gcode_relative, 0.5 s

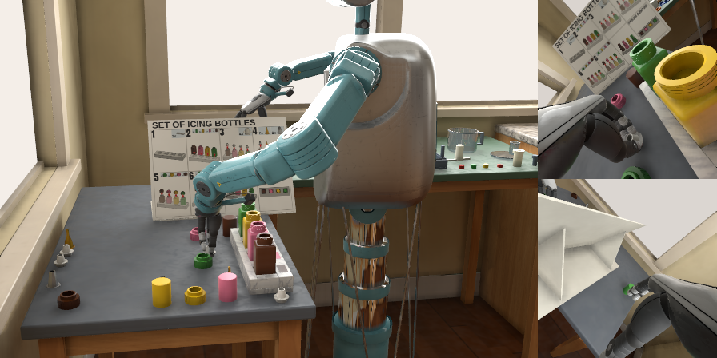R 399 -336 182, 0 0 -100, 87 50 0, 96, tips 15 -12 123, 21 106 124, 4 106 125. L 371 289 26, 0 1 -100, -50 87 0, 10, tips 15 -32 124, 21 -57 125, 4 -56 125. Base. Camera -32 1660 588, 18 -95 -26, -98 -19 1

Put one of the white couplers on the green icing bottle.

T2 G91 G1 X-3.1 Y-1.9 Z36.1 A0.0 B0.0 C-4.8 S0.0
T2 M100 (thumb) 0.0 -2.9 -0.4
T2 M100 (index) 0.4 2.2 -0.8
T2 M100 (middle) -0.2 1.8 -1.3
